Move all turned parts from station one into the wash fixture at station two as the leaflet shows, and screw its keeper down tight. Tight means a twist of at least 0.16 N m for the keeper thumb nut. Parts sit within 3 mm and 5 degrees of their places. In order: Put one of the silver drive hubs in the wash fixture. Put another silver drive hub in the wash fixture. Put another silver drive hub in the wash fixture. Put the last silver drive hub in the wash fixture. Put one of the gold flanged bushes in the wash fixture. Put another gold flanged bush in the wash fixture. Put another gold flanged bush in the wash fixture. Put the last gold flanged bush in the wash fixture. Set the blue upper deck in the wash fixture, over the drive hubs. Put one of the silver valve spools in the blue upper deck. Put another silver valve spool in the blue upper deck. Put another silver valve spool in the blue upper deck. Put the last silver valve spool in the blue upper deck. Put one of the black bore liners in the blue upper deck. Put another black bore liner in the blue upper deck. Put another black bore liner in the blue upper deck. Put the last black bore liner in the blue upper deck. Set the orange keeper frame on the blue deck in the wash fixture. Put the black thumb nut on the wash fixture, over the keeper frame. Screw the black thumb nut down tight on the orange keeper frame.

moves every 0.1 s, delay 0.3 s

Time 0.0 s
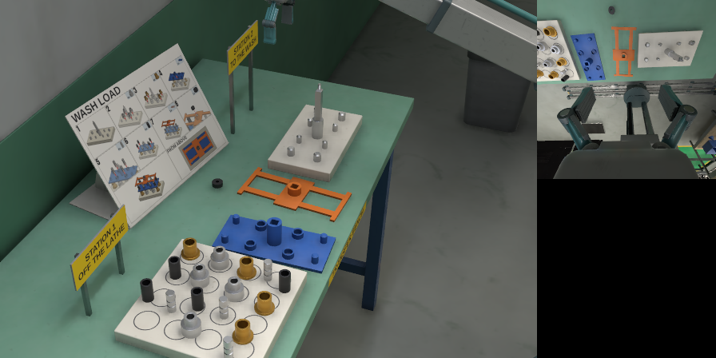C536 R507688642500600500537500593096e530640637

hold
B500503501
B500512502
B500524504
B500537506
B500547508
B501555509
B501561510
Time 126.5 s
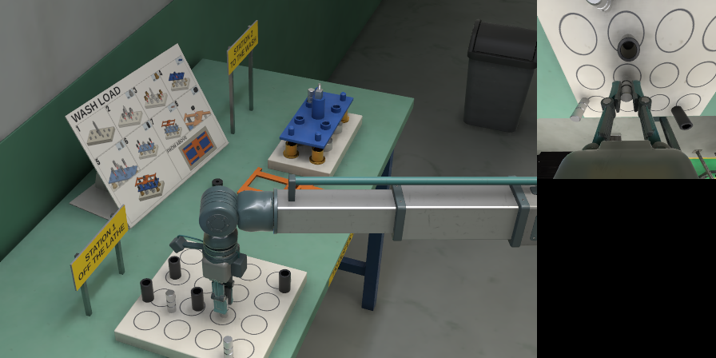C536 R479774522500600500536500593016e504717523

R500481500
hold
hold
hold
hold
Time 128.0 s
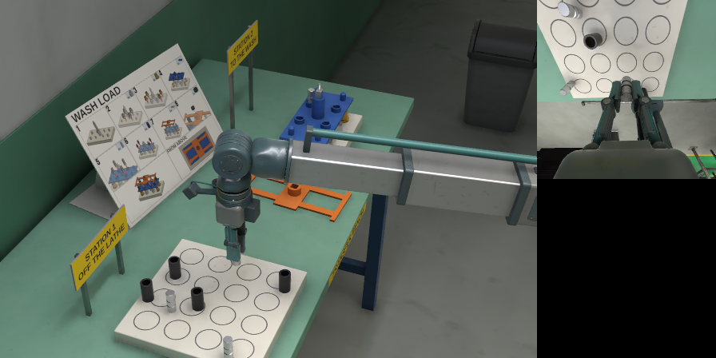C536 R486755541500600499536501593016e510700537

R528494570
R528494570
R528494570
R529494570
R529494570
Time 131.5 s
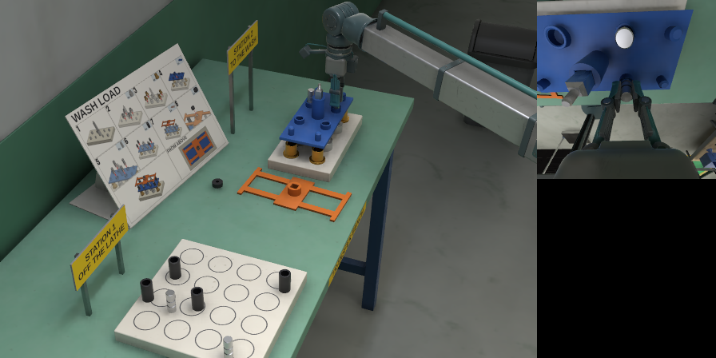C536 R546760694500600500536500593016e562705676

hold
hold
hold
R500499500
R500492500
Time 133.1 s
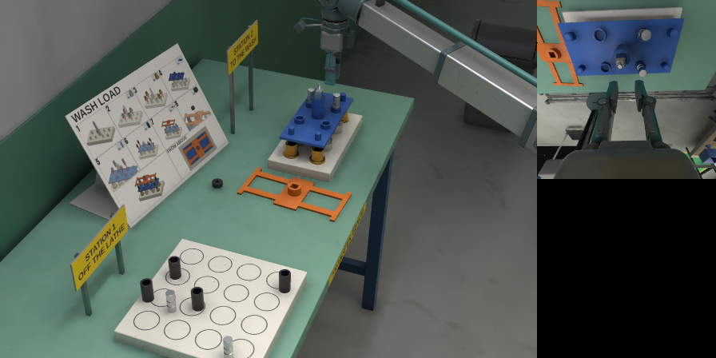C536 R541738685500600500536500593027e558685667

R463511435
R463511435
R463511435
R463511435
R463511435
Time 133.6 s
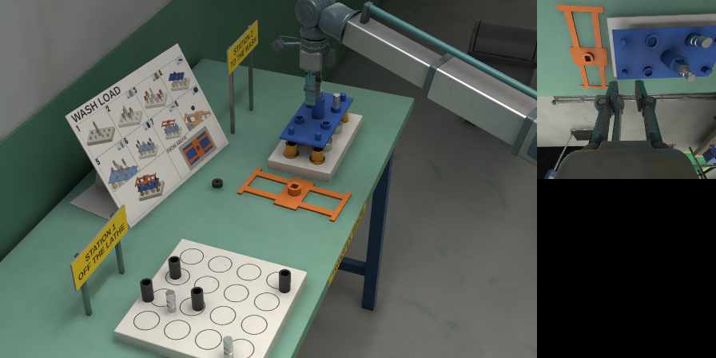C536 R527740660500600500536500593029e546687644

R463511435
R463511435
R463511435
R463511435
R463511435
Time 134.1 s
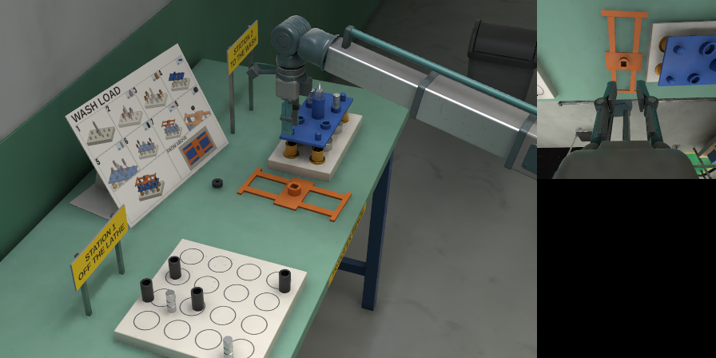C536 R514743636501600500536500593032e534691621

R463510435
R463510435
R463511435
R463511435
R463511435
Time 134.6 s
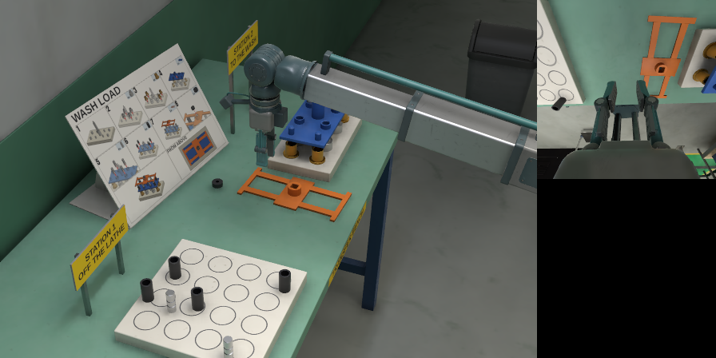C536 R500748611501600500536500593032e521695598

R463511435
R463511435
R463511435
R463511435
R463511435
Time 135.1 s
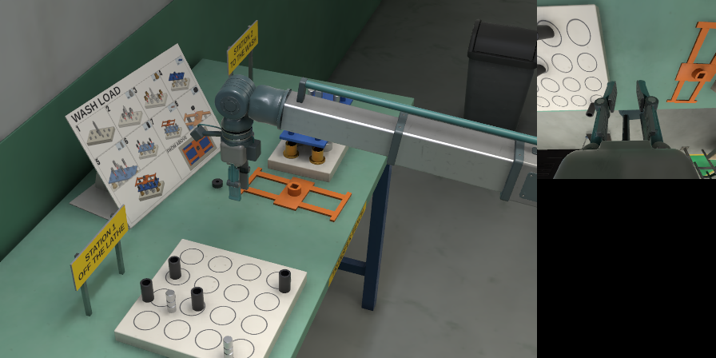C536 R484752582500600500536500593032e508698576

R463511435
R463511435
R463511435
R463511436
R466512441
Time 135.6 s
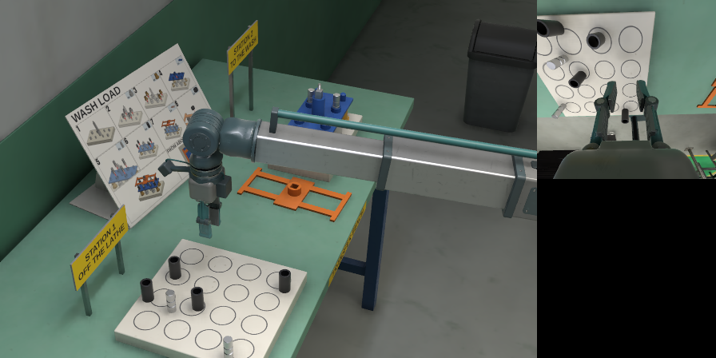C536 R470757557500600500536500593032e494702553

R470514448
R479515462
R487516476
R494512489
hold
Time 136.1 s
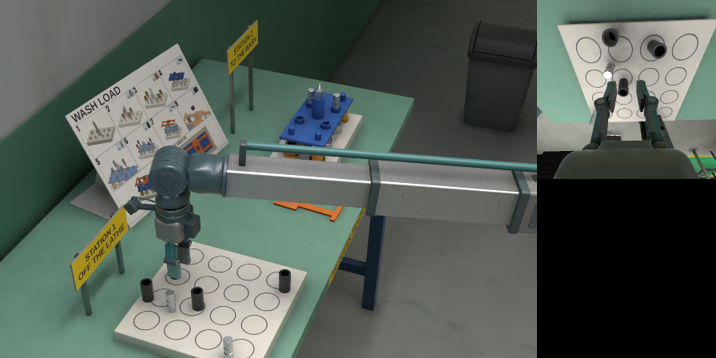C536 R456761532501600500536500593032e481706531

R499502498
hold
hold
hold
R499507501
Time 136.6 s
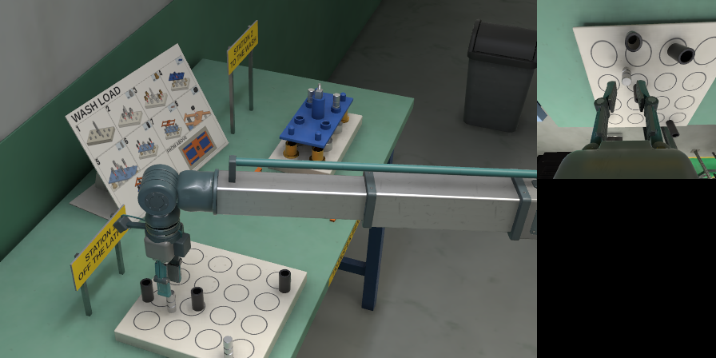C536 R453766526500600500536500593032e478710526

R499514502500501501500
R499522502
R499526501
R500524500500500500500
R500519500
R500511500
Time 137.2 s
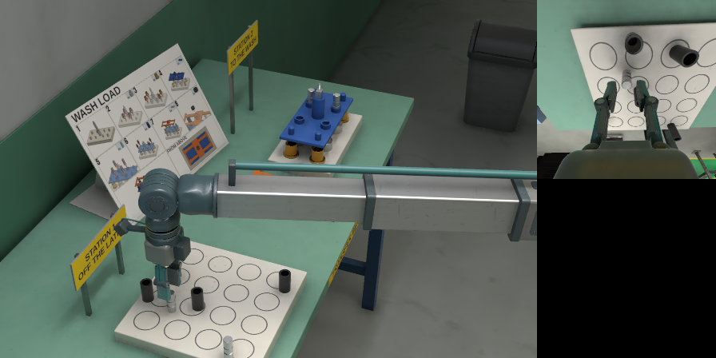C536 R452769526500600500536500593032e478713526

hold
hold
R500501500500500500468
hold
hold
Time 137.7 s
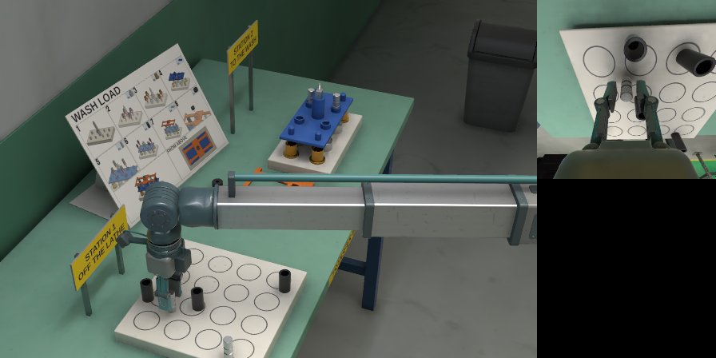C536 R452776527500600500536500593032e477719526

hold
hold
hold
hold
hold
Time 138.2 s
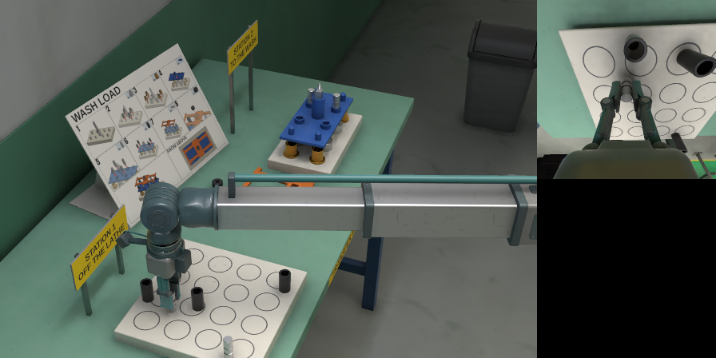C536 R452776527500600500536500593017e477719526

R500498500
R500492500
R500482500
R500470500
R500461500
R500463500
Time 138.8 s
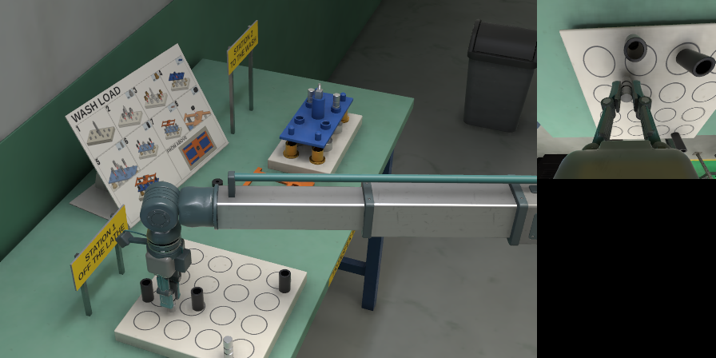C536 R452775527500600500536500593017e477719526

R501471500
R500482500
hold
hold
hold
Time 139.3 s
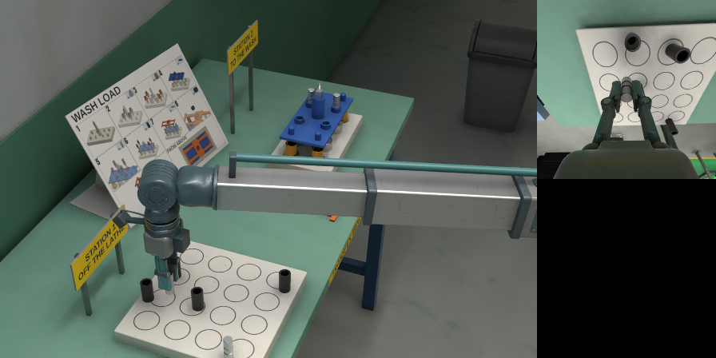C536 R452762527500600500536500593017e478708527

hold
R503493504
R507487511
R516485526
R525488541
R533491554
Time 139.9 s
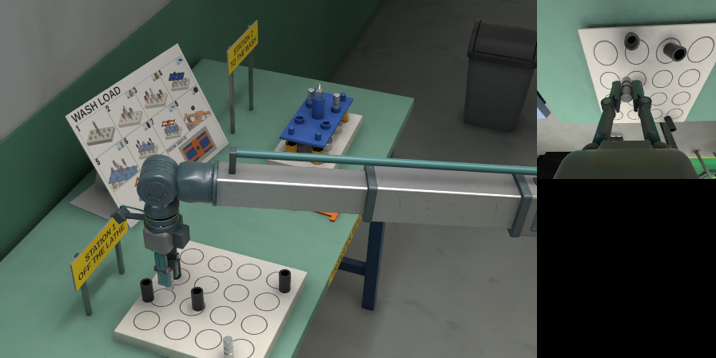C536 R453760527500600500536500593017e478705527

R537494562
R539495565
R540495566
R540495567
R541495567
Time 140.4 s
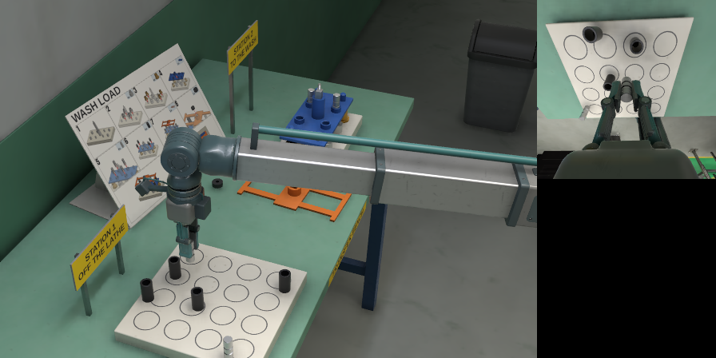C536 R463756545499600500536501593017e487701541

R540496567
R540496567
R540496567
R540495567
R541495567
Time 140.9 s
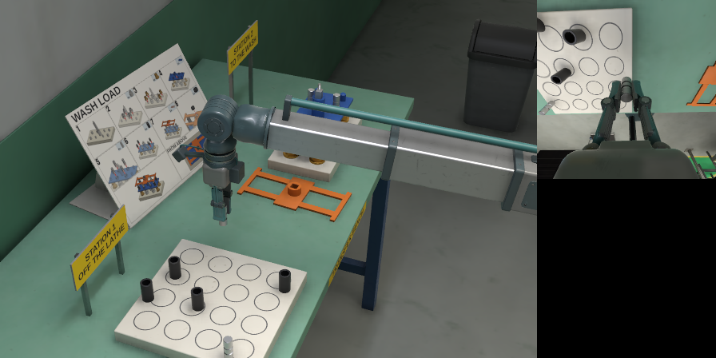C536 R479754571500600500536501593017e502700564

R541495567
R541495567
R540495567
R540495567
R540496567
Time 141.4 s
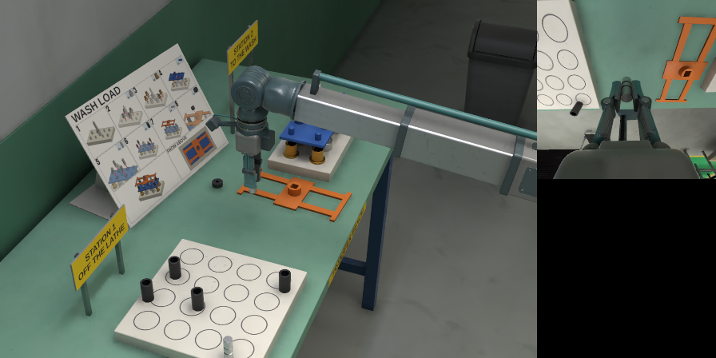C536 R494753598499600500536501593017e516699587

R541496567
R541496567
R541495567
R540495566
R540495566
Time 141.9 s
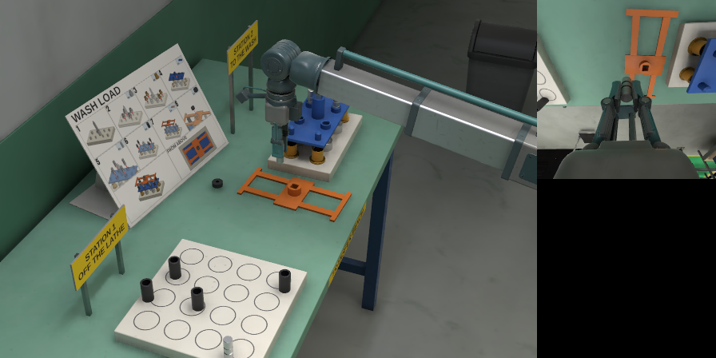C536 R508751622500600500536501593017e530697611

R540496567
R540496567
R540497566
R536502560
R531510551
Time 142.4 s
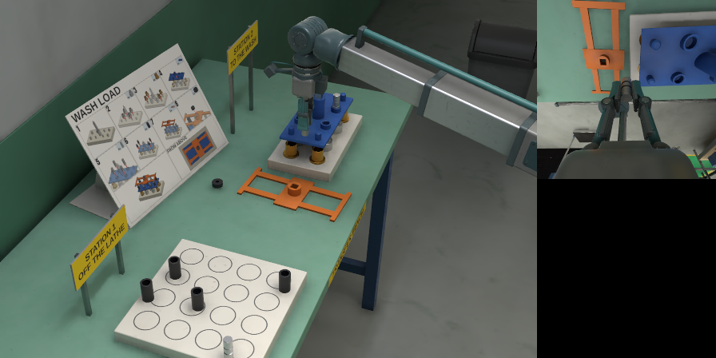C536 R525749651500600500536501593017e544696634

R521519535
R513524520
R506523509
R502519503
R501516501
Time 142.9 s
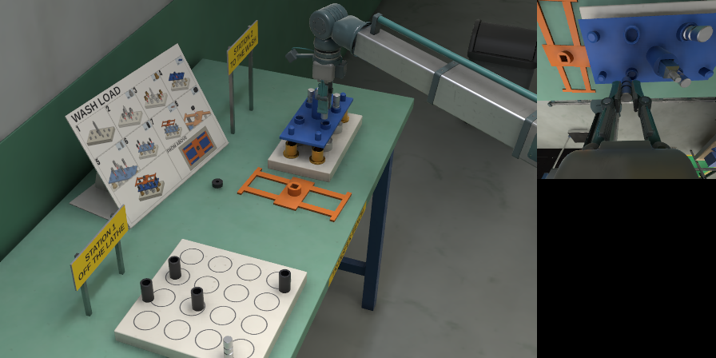C536 R537752672500600500536501593017e555697654

R500514500
R500510500
hold
R500501500
hold
